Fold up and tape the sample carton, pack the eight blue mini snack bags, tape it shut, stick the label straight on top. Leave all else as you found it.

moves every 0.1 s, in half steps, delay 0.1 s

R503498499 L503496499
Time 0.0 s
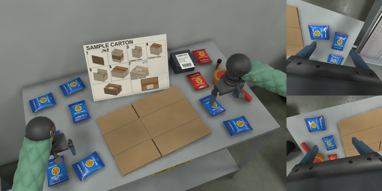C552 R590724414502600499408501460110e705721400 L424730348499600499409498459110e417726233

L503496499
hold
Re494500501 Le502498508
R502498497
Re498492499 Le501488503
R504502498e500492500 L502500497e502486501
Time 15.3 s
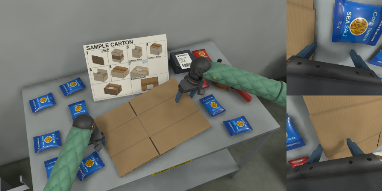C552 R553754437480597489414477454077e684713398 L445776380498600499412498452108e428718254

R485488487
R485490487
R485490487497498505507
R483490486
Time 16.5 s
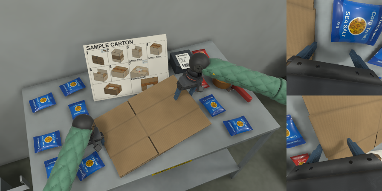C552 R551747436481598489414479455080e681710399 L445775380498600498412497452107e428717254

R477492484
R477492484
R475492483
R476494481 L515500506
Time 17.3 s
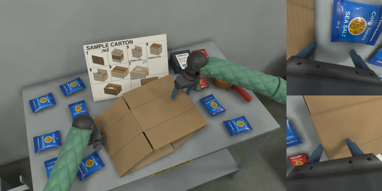C552 R546743433479597488414476454076e678709400 L445776380499600499412498452109e428718254

R496488492
R496488492
R493488493
R493490493
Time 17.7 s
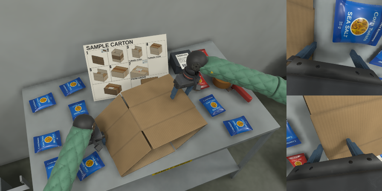C552 R545741433479597488414475455076e678709400 L446776381499600499412498452109e429718254

R493490493
R493490493
R493490493
R493490493
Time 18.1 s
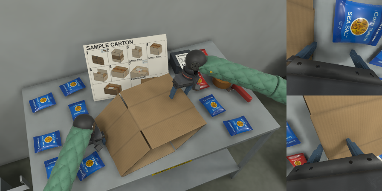C552 R544740432479597488414476455076e677708400 L446776381499600499412498452109e429718254

hold
hold
hold
R495494497
R492488494
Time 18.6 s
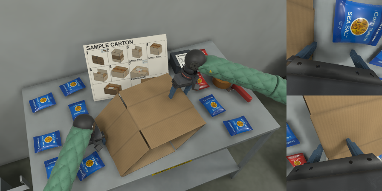C552 R543739431479597488414476455076e676708400 L446776381499600499412498452109e429718254

R487484491
R485482490
R485482490
R485484490
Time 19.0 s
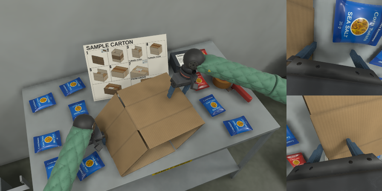C552 R541736430479597488414475454076e674706401 L446776381499600499412498452109e429718254

R485484487
R483484486
R482484488
R483484489
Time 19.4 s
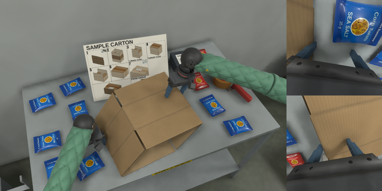C552 R537734428479597488414475455076e670705402 L446776381498600499412498452109e429718254

R483484489
R483484489
R482484490
R483486489
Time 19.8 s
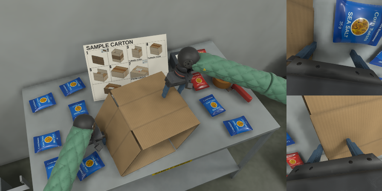C552 R534731427479597488414475455075e667704402 L446776381499600499412498452109e429718254

R483486489
R483488489
R483488489
R483490489
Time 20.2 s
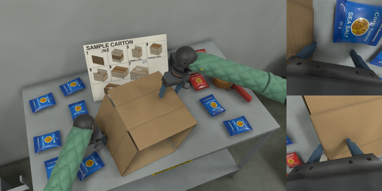C552 R530729425478597488414475454075e664703402 L446776381499600499412498452109e429718254

R483490489
R482490488
R481490489
R481492489
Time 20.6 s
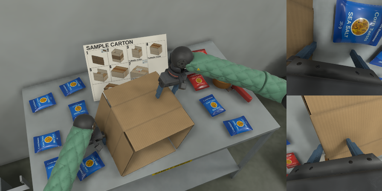C552 R526727423478597488414475455075e660702402 L446776381499600499412498452109e429718254

R481492489e466508496
R483492489
R482492488
R482490488
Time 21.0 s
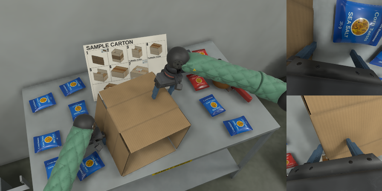C552 R522726421479597488414475454075e656702402 L446776381499600499412498452110e429717254

R480490486
R483492489
R490496493
hold
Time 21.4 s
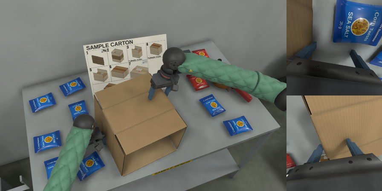C552 R518725419479597488414475455075e653702402 L446776381499600499412498452109e429717254

hold
hold
R507496500
R514494505
R523492509
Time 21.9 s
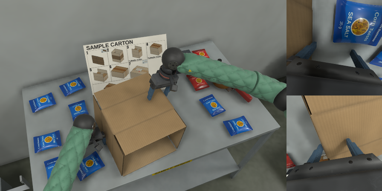C552 R518725419478597488415475454075e654702402 L446776381499600499412498452110e429718254

R530492513
R534492514
R534492514
R531490514
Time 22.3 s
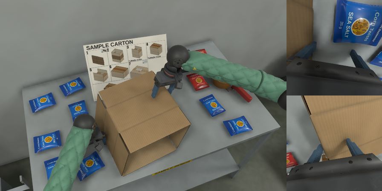C552 R524724422478597488415475454075e659701403 L446776381499600499412498452110e429718254

R533490515 L501496498
R531490514 L501486496
R531492514 L500472493
R525492510 L498454489
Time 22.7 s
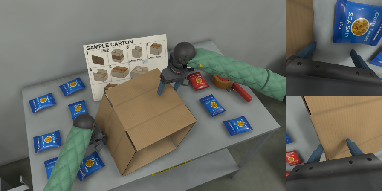C552 R530723425478597488415475454075e664701403 L446775380499600499412498452110e428717253

R522492503 L497440486
R526490491506500499500 L495424482
R533488477511500498503 L495416475502500501496
R545484458517502497503 L502416462507500505500
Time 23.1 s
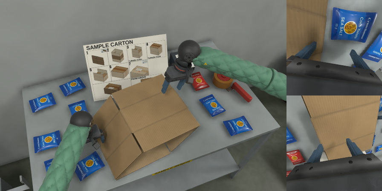C552 R535722425479597490414476454075e670700403 L445762377499600499412498452110e426712250

R554480445522502496497 L509422451513500506488
R563476439525504495500 L519434440518500510500
R563476439524502497493e547496496 L526448433523500513492
R563478439524502497500 L534458429527500514500e484470414
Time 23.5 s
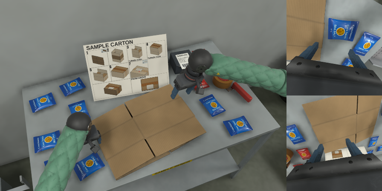C552 R546718414481598506413486453071e682697402 L447748367493599509412498452090e421706235

R565482438525502495500 L537462428527500514493
R561486435527504496500 L537464431529500515500
R555496434527502499496 L540470435529500515493
R544506433528502505500 L544478446529500515500
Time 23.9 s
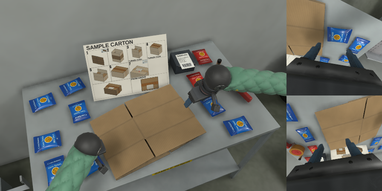C552 R558715402483595525412497453067e692695401 L454741353482594529413498451076e419698215

R532516435530502509500 L550488455529500515495
R519528440529502510500 L555502462529500515500
R511538445528500512496 L557508466529500515494
R506542448527500514500 L559510470529502515500
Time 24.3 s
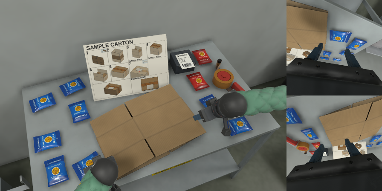C552 R564719389478587545411501454063e696698399 L464739344472584547413499451065e420695204

R505544447529500515500 L560508473529500515497
R505542447529500515500 L556508475525500513500
R506540448529500515497 L549508478522500510500
R507530458523500513500 L536504483516500509500
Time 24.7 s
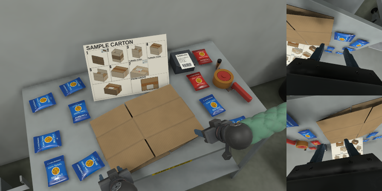C552 R564728379469573561411501454060e696707397 L475741338465570562413500451062e421698200

R505522467516500509500 L527502489511500505500
R502510482509500504500 L515500496506500502500
L507500497502502501503
hold
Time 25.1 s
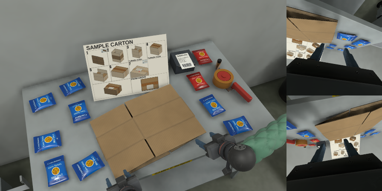C552 R565733373466565568411502454060e695711396 L480742337463565567413501451062e421699200

L501496498500500500497
hold
hold
hold
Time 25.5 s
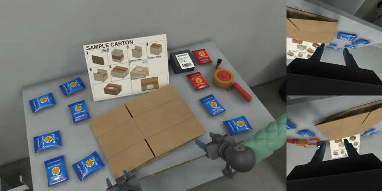C552 R565732373466565568411502454060e695711396 L479742337463565567413501451060e421699199

hold
hold
R503498499 L504500498
R503500499
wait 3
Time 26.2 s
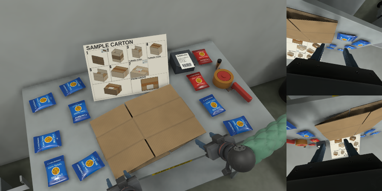C552 R565733373466565568411502454060e695711396 L480743336463565567413501451060e421699199

L504498501499502504503
L506500502500504510500
L509504504500506514500
L511504505499508516492
L508502506499506512500
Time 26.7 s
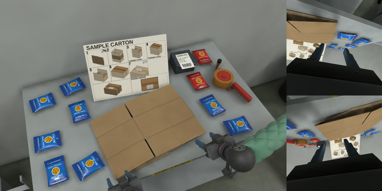C552 R565733373466565568411502454060e695711396 L481744337461562568411494454063e422702202

hold
hold
hold
hold
hold
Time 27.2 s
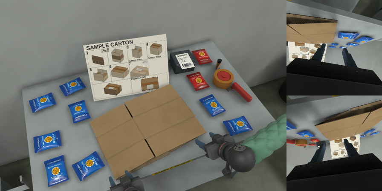C552 R565733373466565568411502454060e695711396 L481744338460561568411491456055e422703202

hold
R501496503 L502496501 B499500500
R501496506 L499496504 B497500500
R500498507 L500496507 B495500500
R499498509 L499496509e499504516 B493500500
R495496514 L497496512e499504519 B492500500
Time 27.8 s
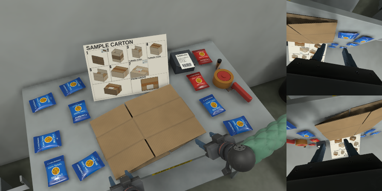C552 R565733373466565568411502454060e696710395 L481744338460561568411491456055e422703202

R494496515 L494496515 B491500500
R493498517 L494498520 B490500500
R494498520 L493498522 B488500500
R493496522 L493496522 B487500500
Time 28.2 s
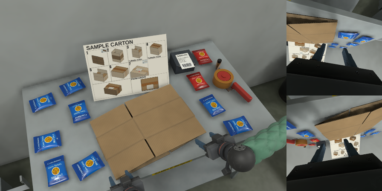C552 R565733373466565568411502454060e698709391 L481744338460561568411491456055e424704200

R492496526 L491496523 B485500500
R492498526 L490496525 B485500500
R491498528 L490496529 B484500500
R490498529 L490496529 B484500500
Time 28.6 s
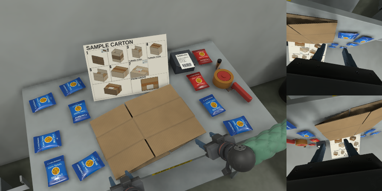C552 R565733373466565568411502454060e700708386 L481744338460561568411491456055e426706198

R489498531 L490498529 B483500500
R490498529e499504497 L490496529 B482500500
R490496529 L490496529 B482500500
R490496529 L490496529 B482500499
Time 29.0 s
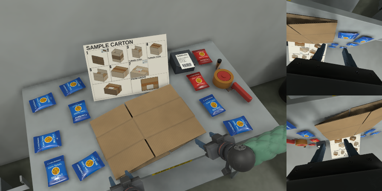C552 R565733373466565568411502454060e703708379 L481744338460561568411491456055e430708196

R489498531 L489498531 B483500499
R488498528 L489496531 B483500500
R490498529 L490496529 B483500500
R489496527 L491496528 B483500500
